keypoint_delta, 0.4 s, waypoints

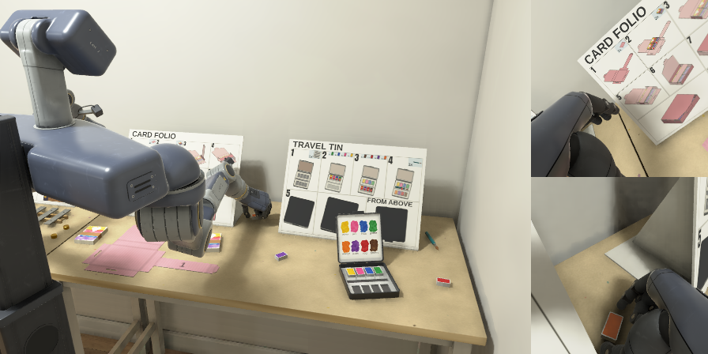R -38 677 1350, -5 91 40, 99 0 12, 29, tips 14 17 124, 15 77 125, 7 43 74, -10 41 66, -21 39 59. L -526 457 1329, 0 100 -1, -30 -1 -95, 96, tips 15 12 123, 21 -106 124, 4 -106 125, -13 -107 122, -28 -104 102. Base. Camera 695, -1 37 93, 100 2 0

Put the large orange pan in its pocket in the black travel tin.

R499502500497501500506501501t500500500i500501500m500500500r500500500l500500498 L501500499499499501500499501 B501501500
